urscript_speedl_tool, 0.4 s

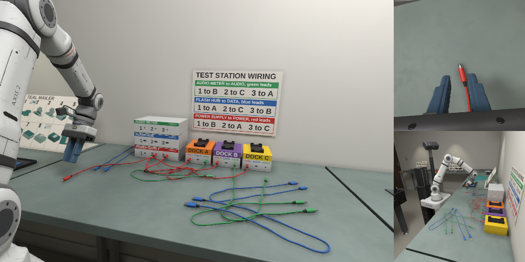R -433 251 671, -16 89 -43, -93 0 36, 24. Base. Camera 324, 1 20 98, 100 -4 0

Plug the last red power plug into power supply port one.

speedl(in_tool([-0.032, 0.017, 0.057, 0.14, -0.03, -0.29]), a=5)
rq_move(200)
set_base([0.000, 0.000, 0.000])
